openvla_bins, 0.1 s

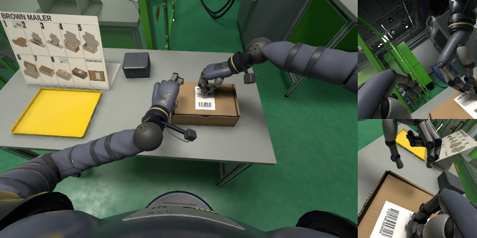R 109 -105 624, -12 55 82, -97 -24 3, 0, tips 15 49 121, 22 50 125, 7 50 125, -12 51 122, -28 53 110. L -5 -92 557, 20 -20 96, -16 96 23, 57, tips 15 -11 124, 23 -83 126, 6 -83 125, -10 -40 66, -22 -39 60. Camera 1385, 0 -53 -85

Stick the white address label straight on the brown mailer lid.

128 130 128 128 128 128 0 128 128 128 128 128 128 128 128 128 128 128 128 128 128 128 113 124 131 134 134 137 179 128 131 128 128 124 128 128 124 128 128 128 128 128 128 128
